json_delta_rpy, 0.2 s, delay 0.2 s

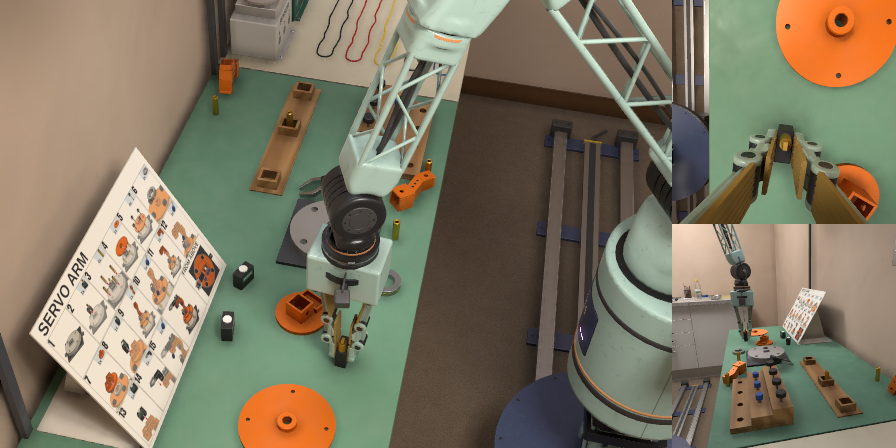R 569 251 41, 0 1 -100, 100 -9 -1, 19. Base. Camera 419 1253 1339, 12 -70 -71, -98 -21 4

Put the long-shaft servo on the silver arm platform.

{"arm": {"position": {"x": 3.0, "y": -8.3, "z": 9.6}, "rotation": {"roll": 0.0, "pitch": -0.2, "yaw": -5.0}, "grip": 0.05}}
